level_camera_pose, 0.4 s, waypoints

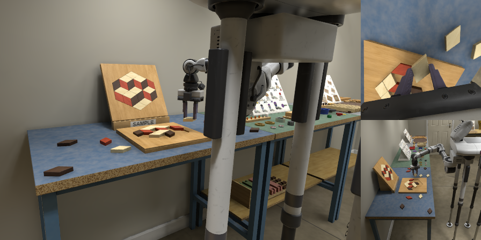R 50 217 1072, 0 100 1, 89 0 -45, 37. Base. Camera 300, 1 21 98, 100 -2 0
R512554518500600501589500455037 B500500500

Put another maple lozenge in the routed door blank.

R498561512500600500590500455027
